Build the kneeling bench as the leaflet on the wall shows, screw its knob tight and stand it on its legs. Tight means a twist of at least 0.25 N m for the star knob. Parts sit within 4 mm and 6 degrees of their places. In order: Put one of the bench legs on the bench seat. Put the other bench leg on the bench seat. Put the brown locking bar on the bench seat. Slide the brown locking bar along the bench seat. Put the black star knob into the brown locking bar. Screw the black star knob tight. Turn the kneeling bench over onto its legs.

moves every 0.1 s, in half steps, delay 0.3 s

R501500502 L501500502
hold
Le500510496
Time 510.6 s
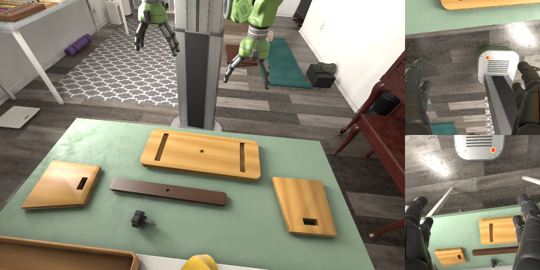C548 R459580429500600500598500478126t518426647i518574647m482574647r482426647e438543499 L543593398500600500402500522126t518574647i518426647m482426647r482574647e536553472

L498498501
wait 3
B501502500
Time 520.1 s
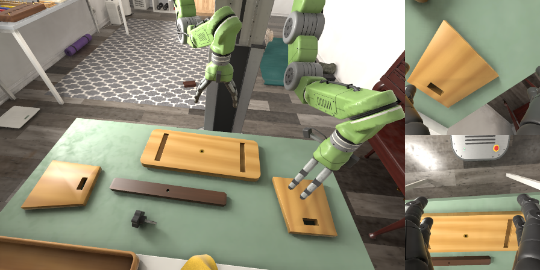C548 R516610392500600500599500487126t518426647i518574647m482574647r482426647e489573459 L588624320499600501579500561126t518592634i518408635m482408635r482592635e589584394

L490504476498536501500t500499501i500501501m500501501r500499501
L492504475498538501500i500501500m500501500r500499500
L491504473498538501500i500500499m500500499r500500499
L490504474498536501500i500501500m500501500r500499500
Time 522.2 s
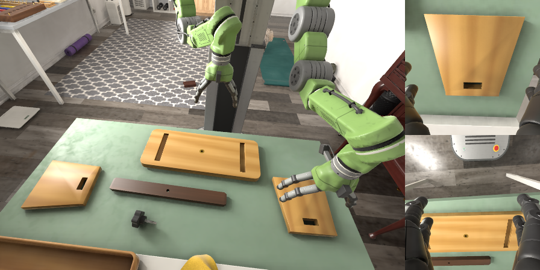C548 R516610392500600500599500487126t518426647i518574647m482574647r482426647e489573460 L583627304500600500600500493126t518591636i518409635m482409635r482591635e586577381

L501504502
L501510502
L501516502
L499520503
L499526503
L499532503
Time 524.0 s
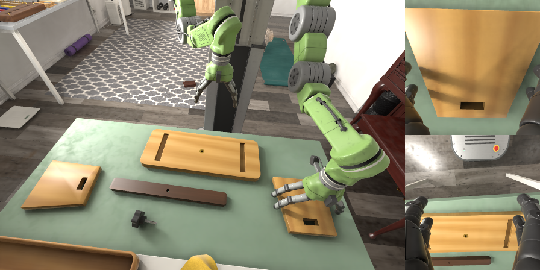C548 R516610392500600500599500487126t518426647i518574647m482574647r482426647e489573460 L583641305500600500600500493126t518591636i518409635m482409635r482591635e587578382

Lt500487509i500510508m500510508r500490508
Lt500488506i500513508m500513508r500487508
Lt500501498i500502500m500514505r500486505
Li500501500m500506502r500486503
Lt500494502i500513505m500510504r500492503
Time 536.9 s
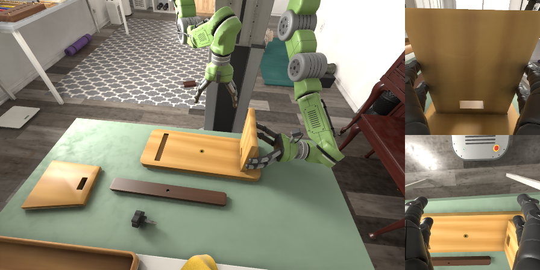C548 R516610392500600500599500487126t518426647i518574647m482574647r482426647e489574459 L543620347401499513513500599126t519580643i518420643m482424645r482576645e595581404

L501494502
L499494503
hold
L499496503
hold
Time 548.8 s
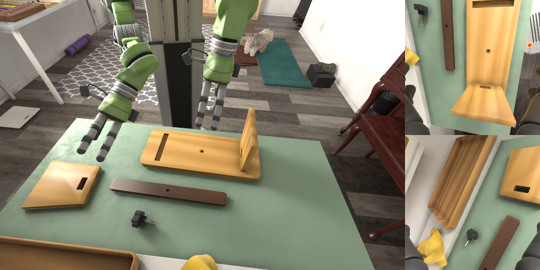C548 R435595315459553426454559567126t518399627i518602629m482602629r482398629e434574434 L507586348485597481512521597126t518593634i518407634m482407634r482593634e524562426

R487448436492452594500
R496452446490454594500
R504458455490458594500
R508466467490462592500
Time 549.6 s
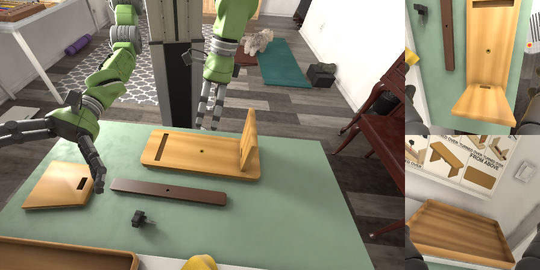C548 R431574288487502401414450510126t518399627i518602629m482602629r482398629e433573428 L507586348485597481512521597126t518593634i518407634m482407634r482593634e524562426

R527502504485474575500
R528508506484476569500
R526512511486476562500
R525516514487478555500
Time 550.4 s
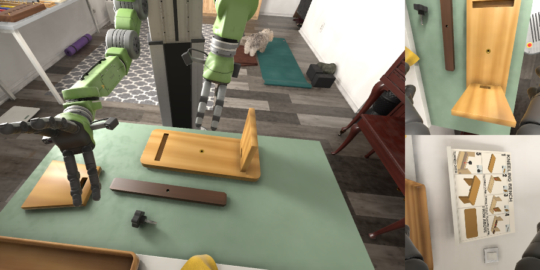C548 R442574288529491405496400508126t518399627i518602629m482602629r482398629e431575424 L507586348485597481512520597126t518593634i518407634m482407634r482593634e524562426

R507508508496492517500
R504504505497496508500
R503498503499498503500
R501498504
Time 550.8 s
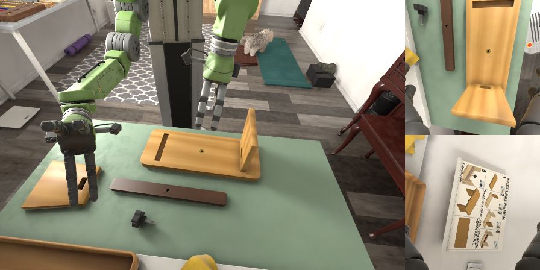C548 R445578290541493409519403516126t518399627i518602629m482602629r482398629e430578424 L507586348485597481512520597126t518593634i518407634m482407634r482593634e524562426

hold
hold
hold
hold
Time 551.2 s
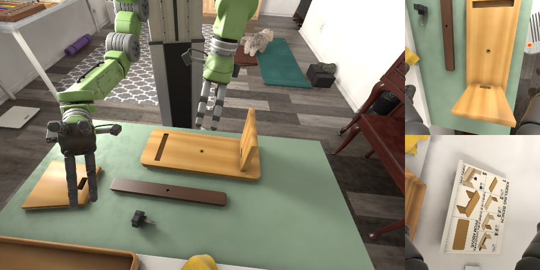C548 R446579291543493410523404518126t518399627i518602629m482602629r482398629e430578424 L507586348485597481512520597126t518593634i518407634m482407634r482593634e524562426

R501496504
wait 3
R497502503500496504500
R491506506498492512500t500501500
R485512510498486516500
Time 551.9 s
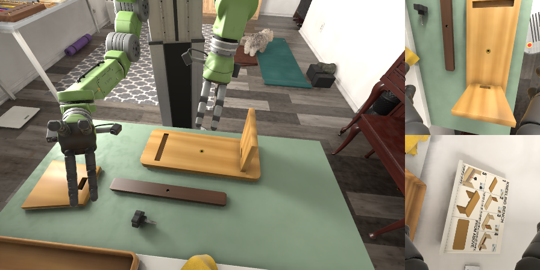C548 R446578291543493410523404518126t518399627i518602629m482602629r482398629e430578424 L507586348485597481512520597126t518593634i518407634m482407634r482593634e524562426

R481516512499482520500t500501501i500499501m500499501r500501501
R477520513499478524500
R475522514499476529500
R474520515499476529500
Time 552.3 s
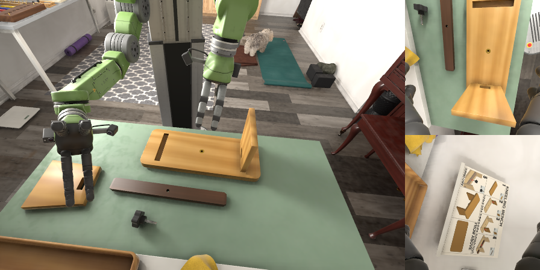C548 R444580292548496413528406520126t518400627i518602629m482602629r482398629e429578423 L507586348485597481512520597126t518593634i518407634m482407634r482593634e524562426

R474520515499476529500t500501501i500499501m500499501r500501501
R475520514499476529500t500503502i500497502m500497502r500503502
R475522512499474529500t500501501i500499501m500499501r500501501
R475522512500474528500t500502501i500498501m500498501r500502501
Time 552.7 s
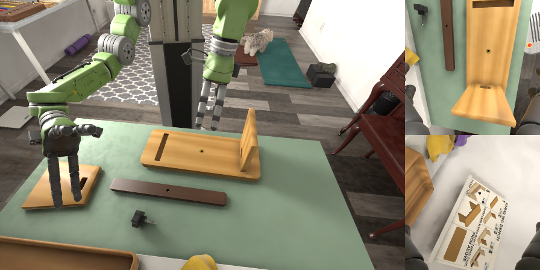C548 R440584294560504420540412526126t518400628i518601630m482601630r482399630e425578417 L507586348485597481512521597126t518593634i518407634m482407634r482593634e524562426

R475520514500476528500t500500501
R475520514499476529500t500503502i500498502m500498502r500502502
R477518513499474529500t500500501i500499500m500499500r500501500
R477518513499476529500t500500499
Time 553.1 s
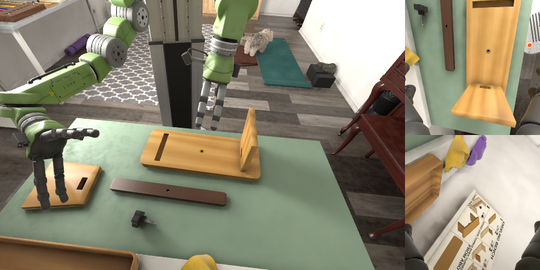C548 R435590297572516432552422536126t518402629i518599631m482599631r482401631e419576410 L507586348485597481512521597126t518593634i518407634m482407634r482593634e524562426

R478518515499476530500t500499500
R476520516499476530500
R475518514499476529500t500501501
R477520513499476529500
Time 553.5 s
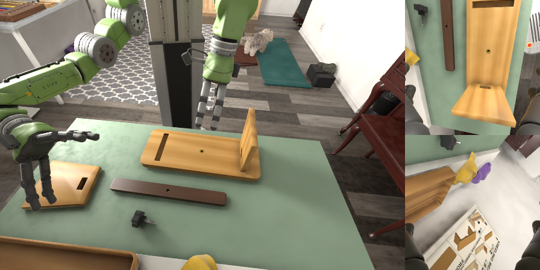C548 R429596301578533447560436548126t518403631i518597632m482597632r482403632e414572403 L507586348485597481512521597126t518593634i518407634m482407634r482593634e524562426

R479520513499474529500i500499500m500499500r500501500
R481520512499474529500i500499500m500499500r500501500
R479520513499476530500i500501500m500501500r500499500
R480520514499476530500i500502499m500502499r500498499
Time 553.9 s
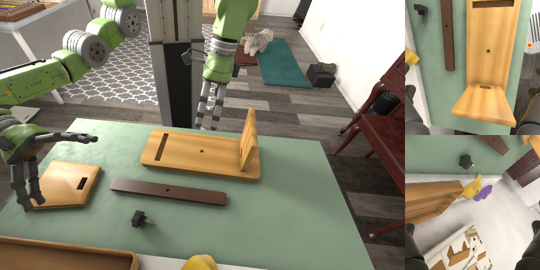C548 R424600303578547459562448559126t518403631i518596632m482596632r482404632e410568397 L507586348485597481512521597126t518593634i518407634m482407634r482593634e524562426

R478520515499476529500t500501501i500499500m500499500r500501500
R478520515499476529500i500499500m500499500r500501500
R478520515499476529500t500502502i500499501m500499501r500501501
R480520514499476529500t500501501
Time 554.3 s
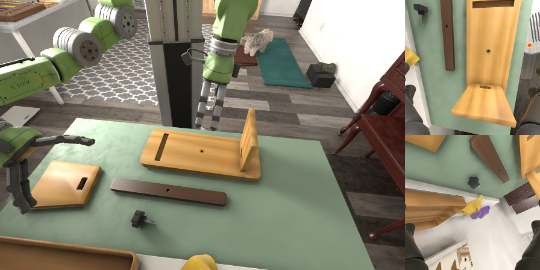C548 R418606306572565474559463572126t518404631i518596633m482596633r482404633e408565392 L507586348486597481512520597126t518593634i518407634m482407634r482593634e524562426

R480520514499476529500t500501501r500501501
R480520514499476529500i500499500m500499500r500501500
R480522514499476530500t500501501
R480522514497476531500t500504503i500497502m500497502r500503502
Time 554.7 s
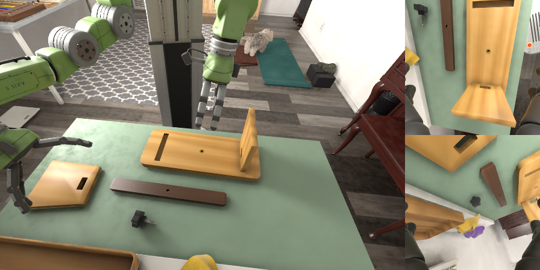C548 R413612310561578485551476582126t518406633i518595633m482595633r482405633e408564389 L507586348486597481512520597126t518593634i518407634m482407634r482593634e524562426

R480520514497476529500t500502501i500499500m500499500r500501500
R481520516499476529500i500499500m500499500r500501500
R481520516499476529500
R483522516499476529500
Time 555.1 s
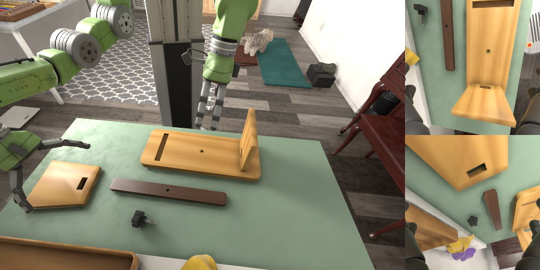C548 R408617312545589494539487591126t518407634i518593634m482593634r482407634e410565388 L507586348486597481512520597126t518593634i518407634m482407634r482593634e524562426

R480522514499476529500i500499501m500499501r500500501
R480522514499476529500i500500501m500500501
R483522516499476529500
R486518514497480525500
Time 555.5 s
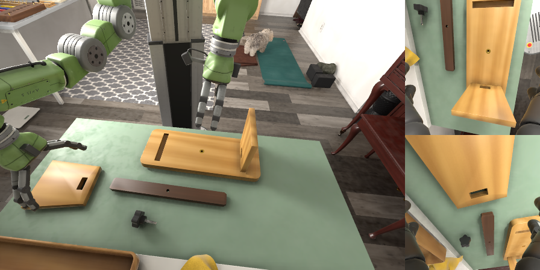C548 R403621315529596498526494596126t518408635i518591635m482591635r482409635e413568388 L507586348486597481512520597126t518593634i518407634m482407634r482593634e524562426

R489514511497484520500t500501501i500499500m500499500r500501500
R492508507499490513500
R496506506501494508500
hold
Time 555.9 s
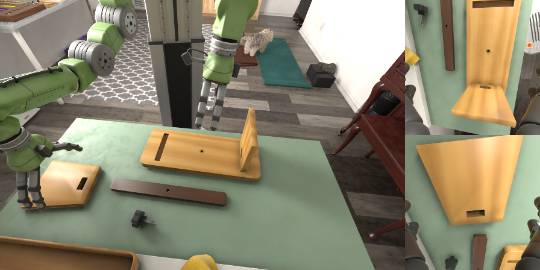C548 R398627318507600500508499600126t518408635i518592635m482592635r482408636e417574391 L507586348486597481512520597126t518593634i518407634m482407634r482593634e524562426

R501498502
R501498504498500501500
R501498504
hold
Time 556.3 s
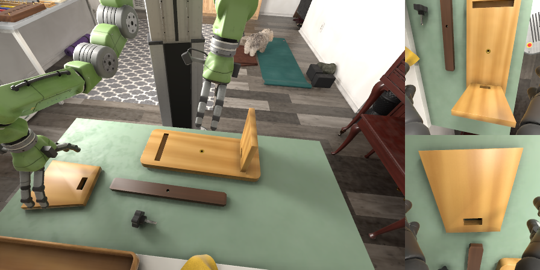C548 R396629319500600500503500600126t518409636i518591635m482591635r482409636e418575392 L507586348486597481512520597126t518593634i518407634m482407634r482593634e524562426

hold
hold
R501504502
R501512502
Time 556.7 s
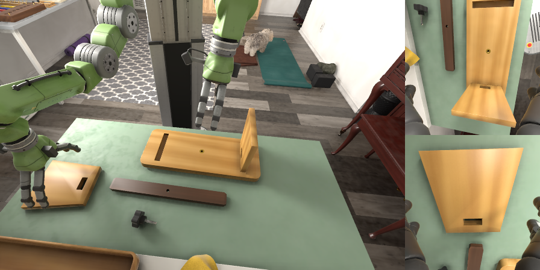C548 R396629319500600500503500600126t518409636i518591635m482591635r482409635e418576393 L507586348486597481512520597126t518593634i518407634m482407634r482593634e524562426

R501520502
R501526504
R501530504
R501532504
R503530501
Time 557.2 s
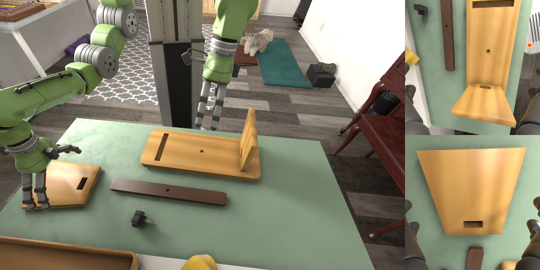C548 R396632319500600500503500600126t518409636i518591635m482591635r482409635e418577393 L507586348486597481512520597126t518593634i518407634m482407634r482593634e524562426

R503524501
R501514502
R501508502
hold
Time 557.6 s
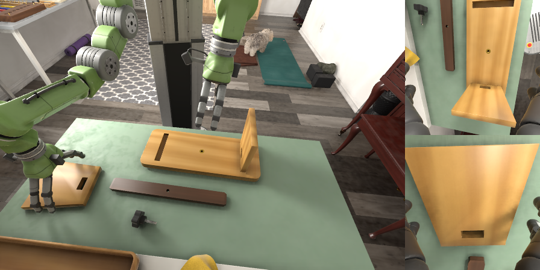C548 R396639319500600500503500600126t518409636i518591635m482591635r482409635e418579393 L507586348486597481512520597126t518593634i518407634m482407634r482593634e524562426

hold
hold
Rt500505504i500496504m500496504r500505504
Rt500511507i500490507m500490507r500510507
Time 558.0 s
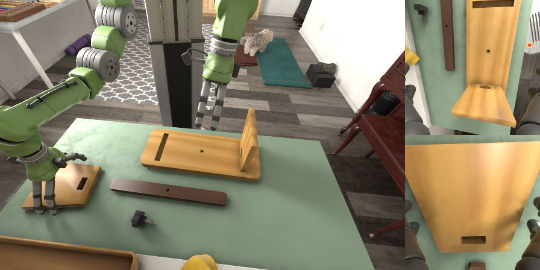C548 R396641319500600500503500600126t518409636i518591635m482591635r482409635e418579393 L507586348486597481512520597126t518593634i518407634m482407634r482593634e524562426

Rt500512508i500488508m500488508r500511508
R501498504t500511507i500487508m500487508r500512508
Rt500498499i500498501m500489505r500512505
Rt500496497i500501499m500499500r500513503
Rt500506502i500488505m500491503r500510504
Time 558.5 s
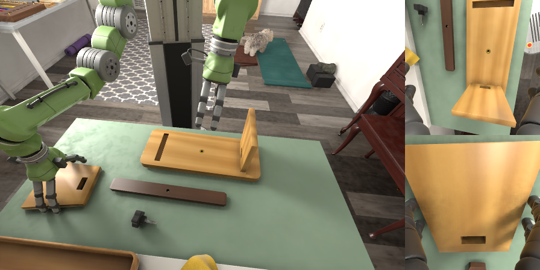C548 R396641319500600500503500600126t518418642i518583641m482583641r482417641e418579393 L507586348486597481512520597126t518593634i518407634m482407634r482593634e524562426

Rt500520507i500467510m500469508r500531508
Rt500533509i500446510m500448508r500552507
Rt500535508i500442508m500444506r500558505
Rr500558505
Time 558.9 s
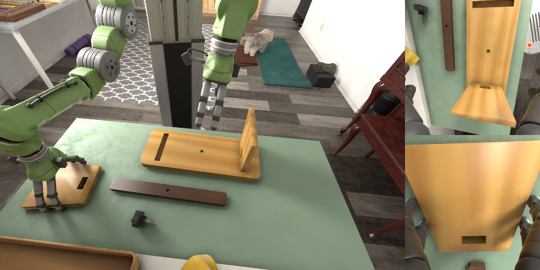C548 R396641319500600500503500600126t518416641i518583641m482579643r482424644e418579393 L507586348486597481512520597126t518593634i518407634m482407634r482593634e524562426

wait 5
R501494502
R501488502
R500478500
R500468500
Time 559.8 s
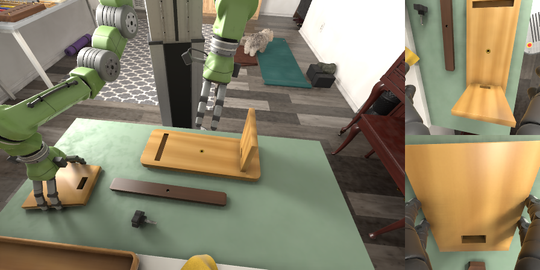C548 R396641319500600500503500600126t518421643i518580643m482576645r482425645e418579393 L507586348485597481512521597126t518593634i518407634m482407634r482593634e524562426

R501462502
R501462504
R501466504
R501472502
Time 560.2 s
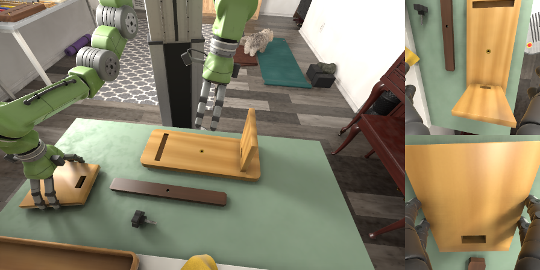C548 R396638319500600500503500600126t518421643i518580643m482576645r482425645e418578393 L507586347486597481512520597126t518593634i518407634m482407634r482593634e524562426

R501480502
R501486502
hold
hold
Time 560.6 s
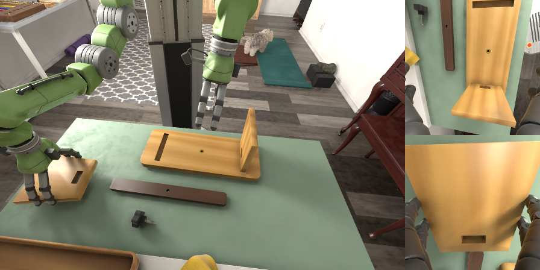C548 R396631319500600500503500600126t518421643i518580643m482576645r482425645e418577393 L507586348486597481512520597126t518593634i518407634m482407634r482593634e524562426

R506492504501506497500
R509488505502512495500
R513484510501518491500
R518482512500522489500
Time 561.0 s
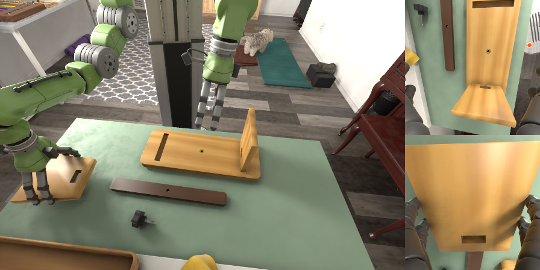C548 R396630319500600500503500600126t518421643i518580643m482576645r482425645e418576393 L507586348486597481512520597126t518593634i518407634m482407634r482593634e524562426

R520480513501526487500
R523478514503530486500
R524478516504532483500
R523480514502532484500
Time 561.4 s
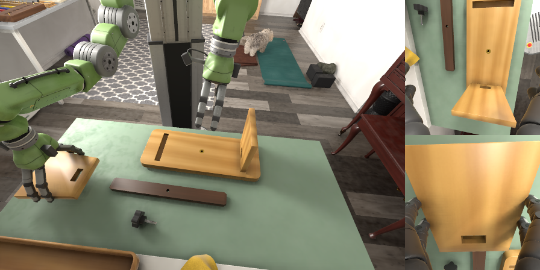C548 R399628320506600500515499599126t518421643i518580643m482576645r482425645e418575394 L507586348486597481512520597126t518593634i518407634m482407634r482593634e524562426

R523480514502532484500
R524480516502530484500
R522480517504530483500
R522482517507530484500
